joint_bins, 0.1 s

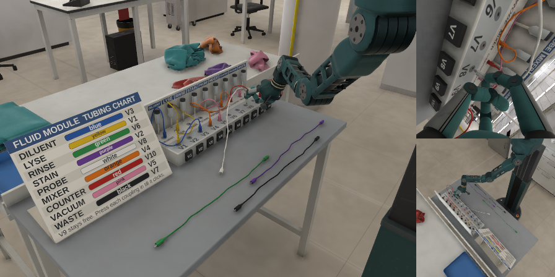R joints 38 37 57 15 -82 -41, 630 -290 983, 85 7 -52, 53 -3 85, 15, tips 0 30 106, 6 4 149, -9 5 150. Torso joints 795. Base. Camera -168 782 1625, 59 -60 -54, -72 -69 0

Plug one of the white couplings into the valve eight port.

128 131 121 129 131 127 1 128 128 128 128 128 128 128 128 128 128 128 128 128
